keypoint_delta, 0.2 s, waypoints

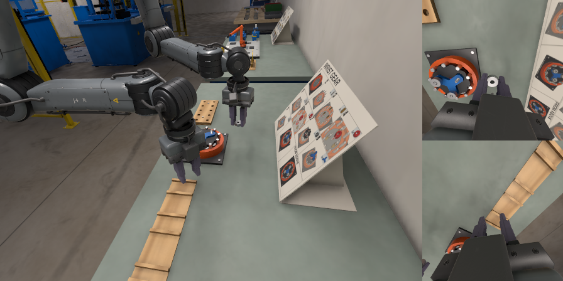R -86 388 390, 0 100 0, -83 0 -56, 32. L 66 401 646, 1 100 0, 91 -1 -42, 24. Base. Camera 506, -4 59 80, 100 7 0

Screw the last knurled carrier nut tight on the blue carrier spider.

R500500500500500499500500500 L409500502474500534523500471 B500500500
